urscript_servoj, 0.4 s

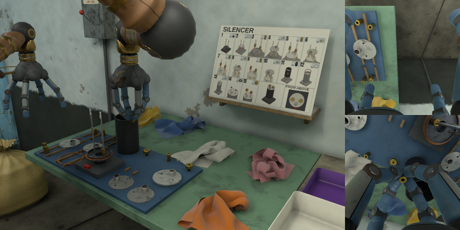R joints 34 52 -93 94 51 -89 -9, 631 -56 191, 1 0 -100, 33 94 0, 10, tips 0 -13 178, 14 0 178, 0 16 178, -15 0 178. L joints -12 2 31 112 -1 -113 -64, 510 379 172, 0 0 -100, -71 71 0, 195, tips 0 110 179, 110 0 179, 0 -110 179, -110 0 179. Torso joints 621. Base. Camera -64 -776 540, 74 58 -33, 61 -79 0
servoj([0.5911, 0.9119, -1.6286, 1.6395, 0.8954, -1.5585, -0.1628]) # right
rq_move(242) # right
set_thumb([0.000, -0.013, 0.178]) # right
set_index([0.014, 0.000, 0.178]) # right
set_middle([0.000, 0.016, 0.178]) # right
set_ring([-0.015, 0.000, 0.178]) # right
servoj([-0.2103, 0.0274, 0.5366, 1.9510, -0.0105, -1.9726, -1.1156]) # left
rq_move(0) # left
set_thumb([0.000, 0.110, 0.179]) # left
set_index([0.110, 0.000, 0.179]) # left
set_middle([0.000, -0.110, 0.179]) # left
set_ring([-0.110, 0.000, 0.179]) # left
set_torso([0.621])
set_base([0.000, 0.000, 0.0000])

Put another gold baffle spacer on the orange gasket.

servoj([0.5444, 0.9191, -1.6390, 1.8240, 0.9154, -1.6717, -0.0586]) # right
rq_move(255) # right
set_thumb([0.000, -0.008, 0.175]) # right
set_index([0.005, 0.000, 0.173]) # right
set_middle([0.000, 0.007, 0.174]) # right
set_ring([-0.007, 0.000, 0.174]) # right
servoj([-0.2105, 0.0272, 0.5365, 1.9498, -0.0108, -1.9709, -1.1154]) # left
set_base([0.000, 0.000, -0.0002])
